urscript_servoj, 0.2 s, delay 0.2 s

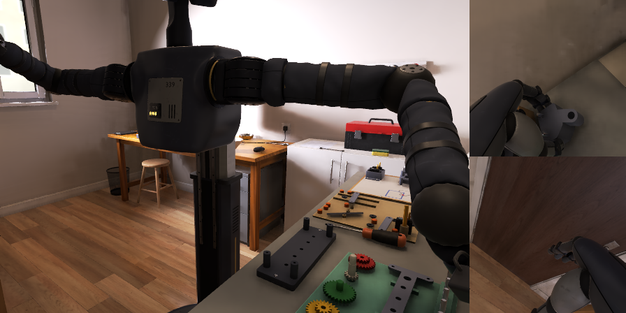R joints 106 89 -86 124 -100 77 -144, 448 -376 314, 0 0 -100, 100 0 0, 96, tips 15 -12 123, 21 106 124, 4 106 125, -13 107 122, -28 104 102. L joints 98 102 -125 91 45 -61 98, 310 720 49, 0 0 -100, -5 -100 0, 45, tips 15 -16 124, 23 -76 125, 6 -76 125, -10 -40 63, -21 -40 57. Torso joints 725. Base. Camera 695 568 388, -83 -51 -22, -52 86 0
servoj([1.8574, 1.5470, -1.4942, 2.1622, -1.7374, 1.3421, -2.5072]) # right
rq_move(0) # right
set_thumb([0.015, -0.012, 0.123]) # right
set_index([0.021, 0.106, 0.124]) # right
set_middle([0.004, 0.106, 0.125]) # right
set_ring([-0.013, 0.107, 0.122]) # right
set_little([-0.028, 0.104, 0.102]) # right
servoj([1.7023, 1.7738, -2.1791, 1.5921, 0.7934, -1.0694, 1.7152]) # left
rq_move(136) # left
set_thumb([0.015, -0.016, 0.124]) # left
set_index([0.023, -0.076, 0.125]) # left
set_middle([0.006, -0.076, 0.125]) # left
set_ring([-0.010, -0.040, 0.063]) # left
set_little([-0.021, -0.040, 0.057]) # left
set_torso([0.725])
set_base([0.000, 0.000, 0.0000])

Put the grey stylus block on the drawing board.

servoj([1.8576, 1.5495, -1.4940, 2.1629, -1.7367, 1.3414, -2.5088]) # right
servoj([1.7142, 1.8751, -1.9926, 1.7293, 0.8040, -1.2374, 1.5884]) # left
rq_move(176) # left
set_thumb([0.016, -0.035, 0.121]) # left
set_index([0.023, -0.066, 0.124]) # left
set_middle([0.006, -0.065, 0.123]) # left
set_ring([-0.010, -0.040, 0.059]) # left
set_little([-0.021, -0.040, 0.054]) # left
